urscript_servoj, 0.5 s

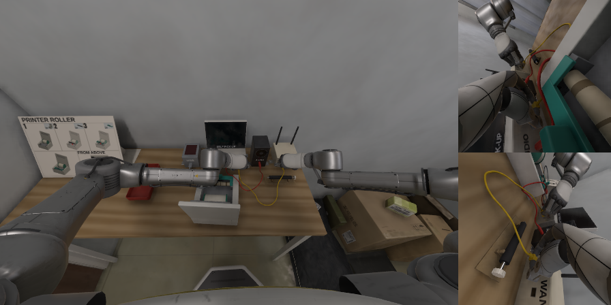R joints 43 73 -85 105 15 -1 9, 596 -298 891, 53 -1 -85, 14 99 8, 2, tips 18 38 122, 19 64 124, 7 48 68, -11 47 61. L joints 55 31 -86 100 21 -33 7, 603 -77 890, 51 -6 -86, 2 100 -5, 3, tips 18 -38 122, 19 -64 123, 7 -49 68, -11 -47 60. Torso joints 828. Base. Head -3 48. Camera 133 -6 1525, 67 -3 -75, -5 -100 0
servoj([0.7487, 1.2764, -1.4878, 1.8369, 0.2548, -0.0143, 0.1563]) # right
rq_move(250) # right
set_thumb([0.018, 0.038, 0.122]) # right
set_index([0.019, 0.064, 0.124]) # right
set_middle([0.007, 0.048, 0.068]) # right
set_ring([-0.011, 0.047, 0.061]) # right
servoj([0.9600, 0.5408, -1.4942, 1.7428, 0.3642, -0.5806, 0.1152]) # left
rq_move(249) # left
set_thumb([0.018, -0.038, 0.122]) # left
set_index([0.019, -0.064, 0.123]) # left
set_middle([0.007, -0.049, 0.068]) # left
set_ring([-0.011, -0.047, 0.060]) # left
set_torso([0.828])
set_base([0.000, 0.000, 0.0000])
set_head([-0.0521, 0.8378])

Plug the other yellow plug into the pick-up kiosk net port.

servoj([0.7752, 1.2681, -1.5111, 1.8085, 0.2681, 0.0042, 0.1576]) # right
rq_move(254) # right
set_thumb([0.023, 0.055, 0.115]) # right
set_index([0.022, 0.048, 0.116]) # right
servoj([0.9746, 0.5333, -1.4983, 1.7139, 0.3868, -0.5602, 0.1052]) # left
rq_move(255) # left
set_thumb([0.018, -0.056, 0.115]) # left
set_index([0.022, -0.048, 0.115]) # left
set_middle([0.007, -0.048, 0.068]) # left
set_base([0.000, 0.000, -0.0001])
